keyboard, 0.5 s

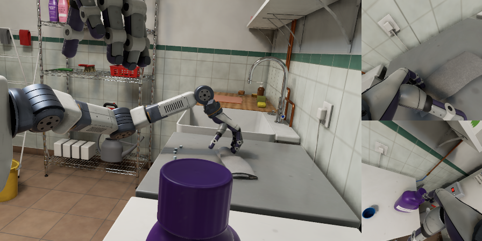R -85 8 315, 0 100 0, 77 0 -63, 96, tips 15 -12 123, 21 106 124, 4 106 125, -13 107 122, -28 104 102. L 200 350 1017, 0 99 -12, -100 0 -2, 78, tips 74 26 101, 21 -67 125, 4 -67 125, -12 -68 122, -27 -70 109. Base. Camera 1228, 2 24 97, 100 -7 0

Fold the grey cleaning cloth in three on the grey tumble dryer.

L> a3 f1 s1 k1 x1
